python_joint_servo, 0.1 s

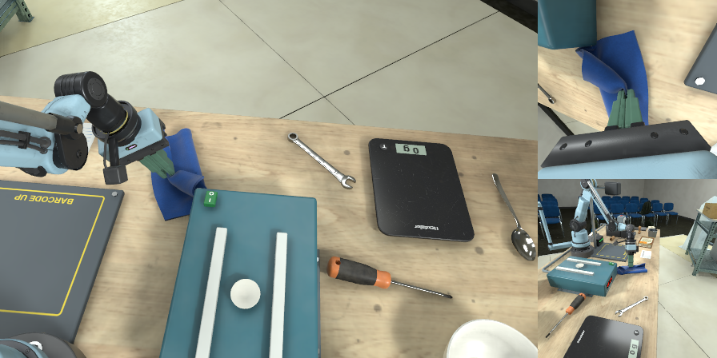R joints -40 25 145 -18 81 -25, 333 195 933, 31 -13 -94, -86 38 -34, 4. Camera 199 -207 1481, 40 40 -83, 75 -66 5
arm.servo_j([-0.698, 0.437, 2.537, -0.311, 1.419, -0.433])
arm.gripper.move(0.004)

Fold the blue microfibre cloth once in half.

arm.servo_j([-0.699, 0.442, 2.538, -0.312, 1.422, -0.430])
arm.gripper.move(0.030)
